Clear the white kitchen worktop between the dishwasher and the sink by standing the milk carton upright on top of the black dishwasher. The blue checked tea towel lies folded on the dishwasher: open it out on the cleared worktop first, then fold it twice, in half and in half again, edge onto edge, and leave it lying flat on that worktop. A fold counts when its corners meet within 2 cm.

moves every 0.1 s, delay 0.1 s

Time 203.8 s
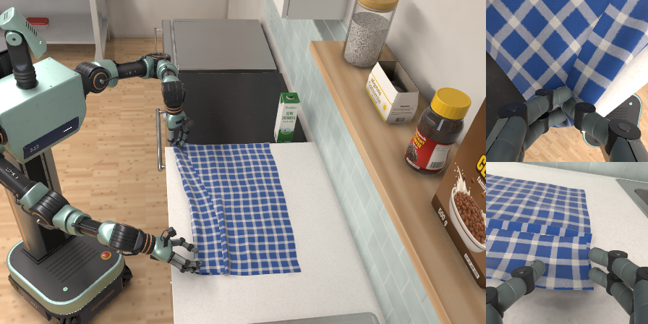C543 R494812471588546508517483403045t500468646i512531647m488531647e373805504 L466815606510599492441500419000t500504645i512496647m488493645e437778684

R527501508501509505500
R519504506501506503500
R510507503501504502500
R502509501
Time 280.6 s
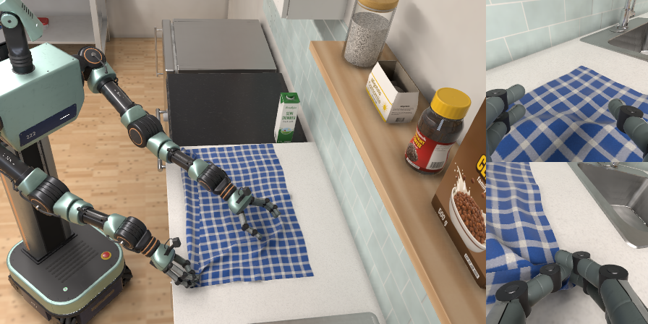C543 R492815453581551471486469406000t500497645i512496645m488507648e374792507 L548804501580534451445511417088t500553646i512448647m488448647e438780580

L492496516502502505500t500489500i500511500m500510500
L489495526503505510500t500488500i500512500m500512500
L485493533504507513500i500512500m500512500
R499499501 L480492542505509515500t500495500i500512500m500512500
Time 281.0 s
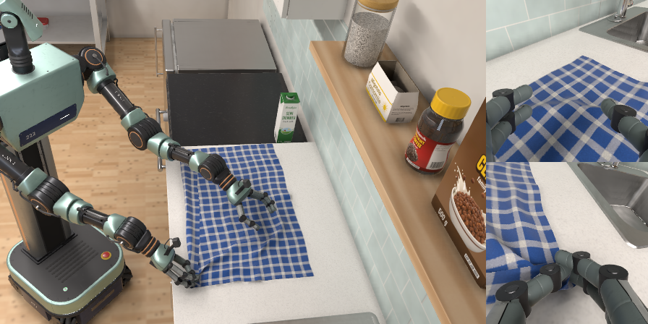C543 R492815453581551471486469406000t500497645i512496645m488507648e374792507 L544803509574544449440507420069t500543646i512458647m488457647e437787585

L477491548506510515500t500497500i500512500m500512500
L475491551507511514500t500495500i500512500m500512500
L474492553508511512500t500488500i500505500m500505500
L473494551508510509500t500488500i500504500m500505500
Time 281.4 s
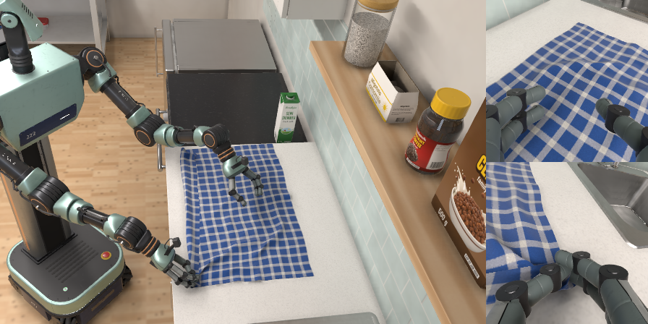C543 R492815453581551471486469406000t500497645i512496645m488507648e374792507 L533800530554563444428501431050t500538646i512471647m488470647e440795600

L470496551508510508500t500493499i500507499m500507499
L467499549508510507500i500502500m500503500
L465502547508510506500t500498500
L464504545508509506500
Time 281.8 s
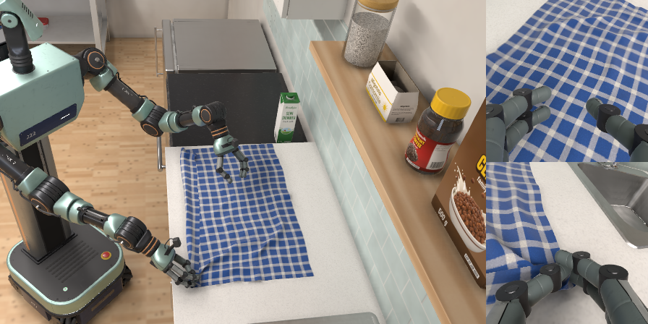C543 R492815453581551471486469406000t500497645i512496645m488507648e374792507 L520799552539574446418501443037t500529645i512475647m488475647e442799619

L464505544508509506500
L462506545509510506500
L462506545511510505500
L462505544512510504500
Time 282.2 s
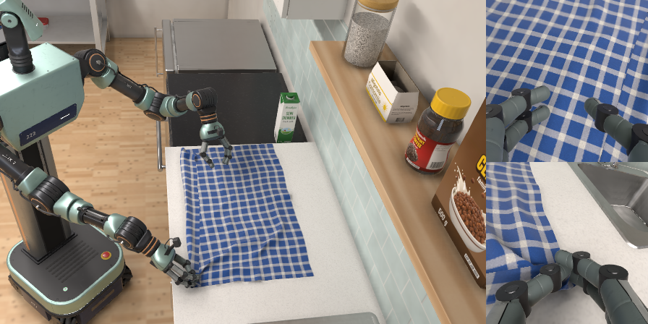C543 R492815453581551471486468406000t500497645i512496645m488506648e374792507 L503802571526584452411501455036t500527646i512474647m488474647e441799642

L463505542513511503500
L467505538513510503500
L471504533512509502500
L479502524509506501500
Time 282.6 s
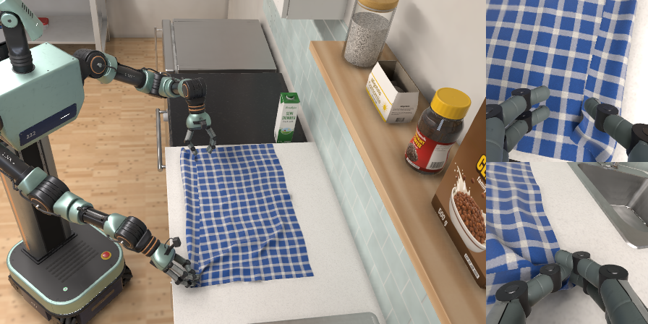C543 R492815453581551471486468406000t500497645i512496645m488506648e374791507 L488805589516592465405505470036t500527646i512474647m488474647e438790665

L487500515505504501500
L493500508503502501500
hold
L498499501500500500500
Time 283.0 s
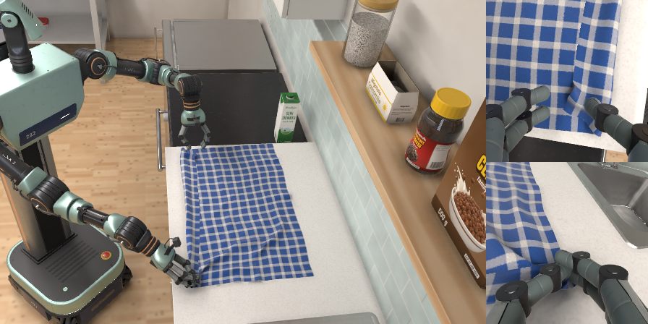C543 R492815453581551471486468406000t500497645i512496645m488506648e374791507 L483806595514595472403507476036t500527646i512474647m488474647e437781675

hold
hold
hold
hold
L499498500
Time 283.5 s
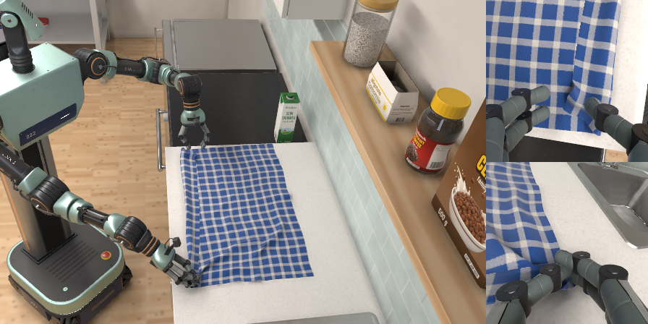C543 R492815453581551471486468406000t500497645i512496645m488506648e374791507 L483806595514595471403507476036t500527646i512474647m488474647e437780675

L499498499
hold
hold
hold
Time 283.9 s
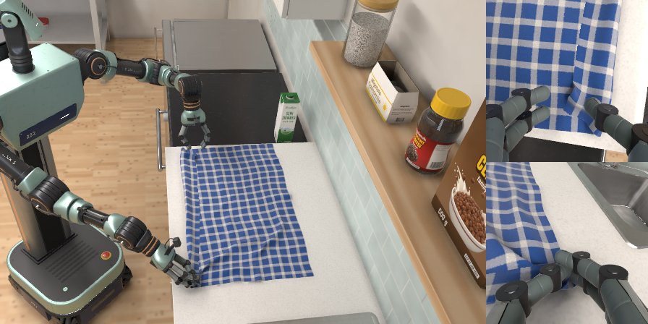C543 R492815453581551471486468406000t500497645i512496645m488506648e374791507 L483806595514595471403507476036t500527646i512474647m488474647e437781674

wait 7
L498501499500500499500t500499500i500501500m500501500
L497505497
L496510495500500498500t500495499i500504499m500504499
L496514494501500498500t500499500i500501500m500501500
L495516494501500498500
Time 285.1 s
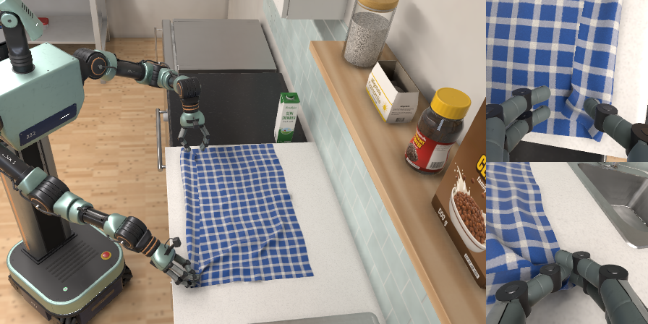C543 R492815453581551471486468406000t500497645i512496645m488506648e374791507 L483809593515595471403508476033t500525646i512475647m488475647e436784673

L496515494
L497512496500500499500
L498508499500500499500
L498505500
